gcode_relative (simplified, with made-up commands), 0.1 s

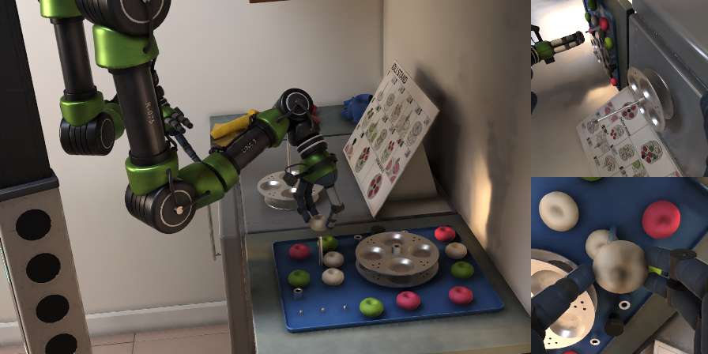R 440 -196 965, 0 -1 -100, -25 97 -1, 37, tips 0 -28 146, 12 27 146, -12 26 146. L 345 298 986, 18 -92 -35, 30 39 -87, 126, tips 0 75 145, 12 -74 147, -12 -74 147. Base. Camera -230 -1378 1704, 38 82 -42, 89 -45 -7

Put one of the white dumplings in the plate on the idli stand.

T1 G91 G1 X12.9 Y17.6 Z-1.3 A0.0 B0.0 C0.0 S22.2
